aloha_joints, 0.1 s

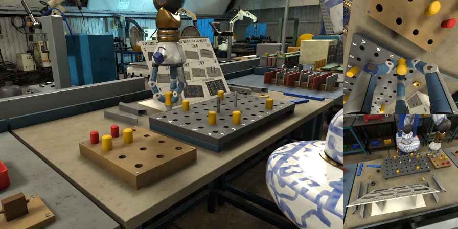R joints -8 22 11 98 -4 60 20, 498 130 124, 0 0 -100, 100 0 0, 16, tips 0 -16 146, 16 10 146, -11 7 146. Torso joints 506. Base. Camera -33 635 298, 69 -66 -29, -70 -72 -2
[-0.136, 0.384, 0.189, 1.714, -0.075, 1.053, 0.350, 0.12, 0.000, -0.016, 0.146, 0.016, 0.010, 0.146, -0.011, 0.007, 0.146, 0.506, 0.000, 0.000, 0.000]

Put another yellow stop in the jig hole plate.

[-0.059, 0.388, 0.165, 1.706, -0.072, 1.056, 0.248, 0.01, 0.000, 0.003, 0.135, -0.010, -0.006, 0.128, 0.012, -0.006, 0.130, 0.506, 0.000, 0.000, 0.000]
